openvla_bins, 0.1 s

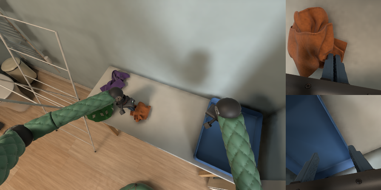R 372 129 774, 19 36 91, -74 -55 38, 66. L -70 98 1025, 41 49 77, -90 8 43, 3. Base. Camera 953, -8 -48 -87

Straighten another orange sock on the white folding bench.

128 128 128 128 128 128 152 129 128 128 128 128 128 35 128 128 128
